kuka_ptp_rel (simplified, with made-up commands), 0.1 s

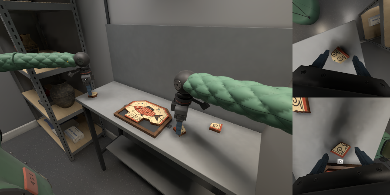R joints 111 50 -109 122 99 -81 141, 646 -190 860, 0 0 -100, -95 -30 0, 83. L joints 119 78 -116 124 -84 88 13, 592 438 860, 0 0 -100, 54 84 -1, 74. Torso joints 474. Base. Camera 186 -370 1286, 67 54 -51, 62 -79 -2

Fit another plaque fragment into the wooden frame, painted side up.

R: PTP_REL {A1 -0.19, A2 -0.02, A3 -0.07, A4 0.02, A5 -0.22, A6 0.14, A7 0.06}
